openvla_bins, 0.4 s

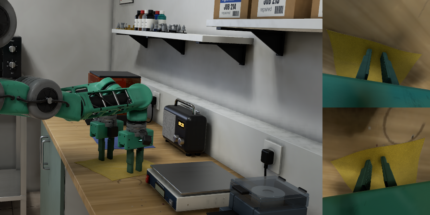R -87 210 1427, -5 98 17, -74 8 -67, 25. L -195 185 1541, -6 98 18, 73 -7 68, 25. Base. Camera 460, 6 -98 -17

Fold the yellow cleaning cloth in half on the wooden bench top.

128 131 129 128 128 128 36 128 131 128 128 128 128 36 128 128 128
